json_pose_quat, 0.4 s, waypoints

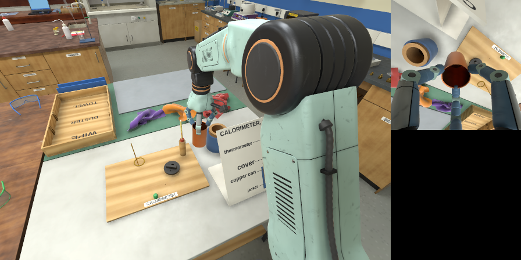R 517 -46 229, 0 1 -100, 0 100 1, 51, tips 0 -33 146, 30 17 146, -28 17 146. Base. Camera 44 177 679, 68 -29 -67, -40 -92 0
{"arm": {"position": [0.517, -0.046, 0.229], "rotation": [0.001, 0.002, -1.000, -0.006], "gripper": 0.051, "thumb": [0.000, -0.033, 0.146], "index": [0.030, 0.017, 0.146], "middle": [-0.028, 0.017, 0.146]}, "base": [0.000, 0.000, 0.000]}

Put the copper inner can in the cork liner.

{"arm": {"position": [0.576, -0.164, 0.230], "gripper": 0.036, "thumb": [0.000, -0.015, 0.140], "index": [0.009, 0.004, 0.137], "middle": [-0.008, 0.004, 0.137]}}
